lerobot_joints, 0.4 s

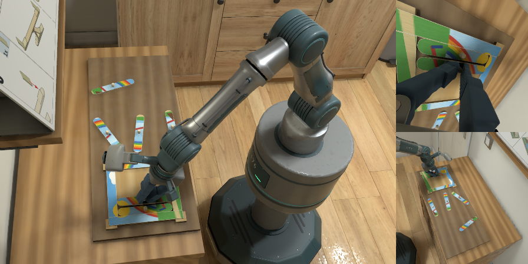R joints -16 25 104 -17 33 128, 625 126 39, 36 -7 -93, 92 -16 36, 8. Torso joints 45. Camera 800 729 1143, -29 -55 -78, -94 34 10
{"j1.pos": -15.7, "j2.pos": 24.6, "j3.pos": 103.9, "j4.pos": -17.2, "j5.pos": 33.2, "j6.pos": 128.4, "grip.pos": 9, "t1.pos": 45.1}

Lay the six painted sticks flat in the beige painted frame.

{"j1.pos": -15.6, "j2.pos": 24.8, "j3.pos": 103.8, "j4.pos": -16.5, "j5.pos": 33.3, "j6.pos": 127.7, "grip.pos": 9, "t1.pos": 45.1}
